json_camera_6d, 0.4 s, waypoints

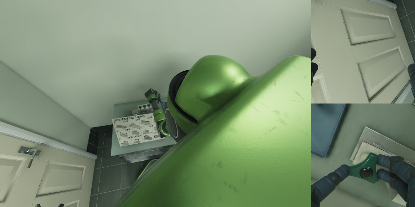R 6 6 1087, 0 57 82, -70 59 -40, 36, tips 0 -27 144, 12 26 147, -12 26 146. L -572 595 566, -65 18 74, 65 63 42, 126, tips 0 75 145, 12 -74 147, -12 -74 147. Base. Head -52 55. Camera 1014, 0 -57 -82
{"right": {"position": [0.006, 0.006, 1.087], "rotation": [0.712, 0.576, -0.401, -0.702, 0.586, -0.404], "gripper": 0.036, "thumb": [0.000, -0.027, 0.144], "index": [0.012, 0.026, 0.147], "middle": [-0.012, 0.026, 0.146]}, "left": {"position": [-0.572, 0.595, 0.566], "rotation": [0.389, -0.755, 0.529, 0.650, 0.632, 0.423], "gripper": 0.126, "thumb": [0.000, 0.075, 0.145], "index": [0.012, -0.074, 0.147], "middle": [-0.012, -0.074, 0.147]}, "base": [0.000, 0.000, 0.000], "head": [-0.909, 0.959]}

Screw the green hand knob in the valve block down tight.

{"right": {"position": [0.007, 0.007, 1.086], "rotation": [0.420, 0.744, -0.519, -0.907, 0.344, -0.241], "gripper": 0.021, "thumb": [0.000, -0.002, 0.135], "index": [0.012, 0.005, 0.140], "middle": [-0.012, 0.006, 0.140]}, "left": {"position": [-0.572, 0.595, 0.566], "rotation": [0.389, -0.755, 0.528, 0.650, 0.631, 0.423], "gripper": 0.126, "thumb": [0.000, 0.075, 0.145], "index": [0.012, -0.074, 0.147], "middle": [-0.012, -0.074, 0.147]}, "base": [0.000, 0.000, 0.000], "head": [-0.907, 0.959]}
